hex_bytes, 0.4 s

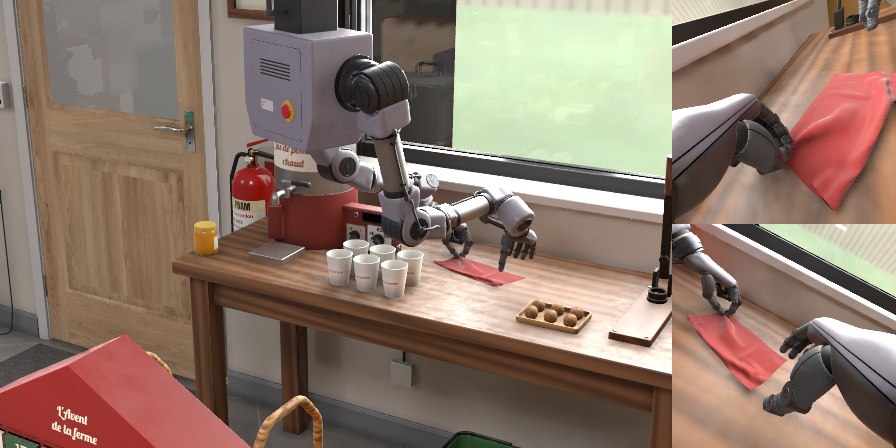R 450 963 2552, -15 96 23, 48 -14 87, 69, tips 15 5 124, 24 89 125, 5 89 125, -15 89 122, -36 87 109. L 348 1036 2784, 15 96 -22, -98 11 -16, 0, tips 16 -44 120, 21 -57 124, 5 -57 122, -12 -41 58, -27 -39 53. Base. Camera 1850, 0 32 95, 100 1 0

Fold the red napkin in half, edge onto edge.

80080080080080080047A8008008008008008008008008008008008008008008008387E7700800800800D257EE8BD82980877C81C8007978267FE80486080A81B852800800800
